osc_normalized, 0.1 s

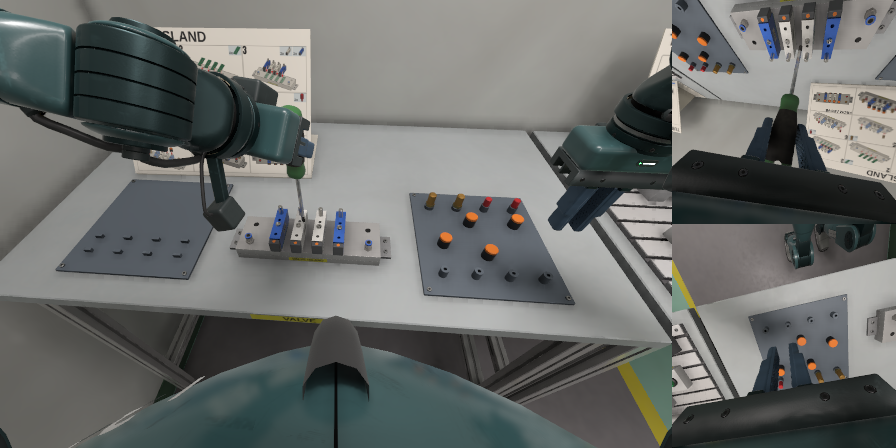R 363 -305 152, 0 0 -100, 6 100 0, 15. L 439 58 214, 70 -32 -64, 40 92 -3, 32. Base. Head 0 48. Camera 108 0 427, 67 0 -74, 0 -100 0

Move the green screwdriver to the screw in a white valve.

[0.000, 0.000, 0.000, 0.000, 0.000, 0.000, 0.72, 0.003, -0.020, 0.004, 0.008, 0.001, 0.153, 0.67, 0.000, 0.000, 0.000, 0.000, 0.000]
